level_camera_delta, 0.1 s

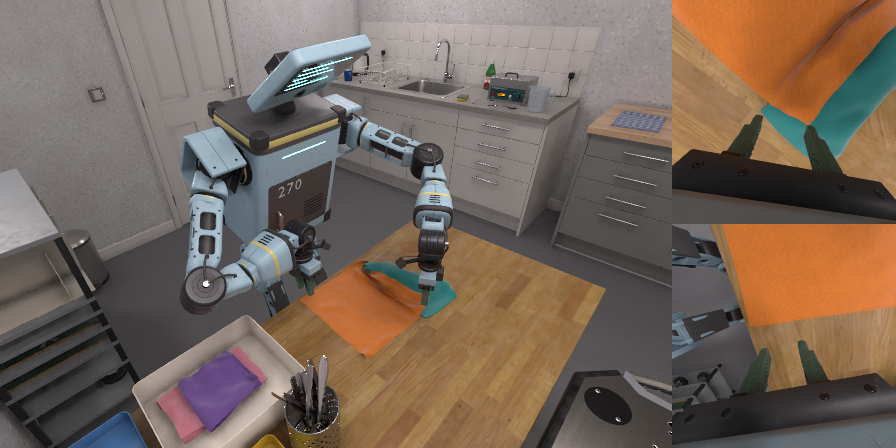R -131 792 862, 0 100 -1, 71 -1 -70, 39. L 248 825 854, 2 100 5, 27 -6 96, 58. Base. Camera 1651, -2 54 84, 100 4 0

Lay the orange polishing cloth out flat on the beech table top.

R500500500 L503514482501514499500 B500500500
